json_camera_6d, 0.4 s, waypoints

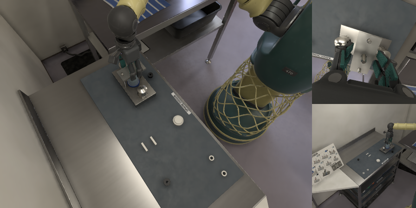R -102 -143 746, -2 43 90, -58 -74 34, 66. Camera 755, 2 -43 -90
{"arm": {"position": [-0.102, -0.143, 0.746], "rotation": [-0.817, 0.515, -0.258, -0.576, -0.743, 0.342], "gripper": 0.066}}

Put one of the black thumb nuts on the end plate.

{"arm": {"position": [-0.100, -0.158, 0.709], "rotation": [-0.817, 0.515, -0.258, -0.576, -0.743, 0.342], "gripper": 0.066}}
